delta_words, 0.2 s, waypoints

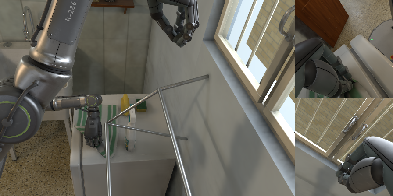R 89 270 514, 27 96 4, 95 -28 14, 0, tips 18 54 146, 27 61 150, 5 59 148, -15 61 145, -33 63 130. L -191 1169 882, 0 100 0, -6 0 100, 2, tips 18 -42 149, 25 -62 150, 5 -61 150, -15 -58 145, -33 -61 130. Camera 1190, 7 67 74, 99 -11 0

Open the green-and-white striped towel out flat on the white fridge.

R right 1 tipaway 0 open 1t503524489i496483492m500494497r500500500l500500500 L left 25 up 19 near 27 tipaway 0 close 2t503466487i498517493m501507496r500500500l500500500
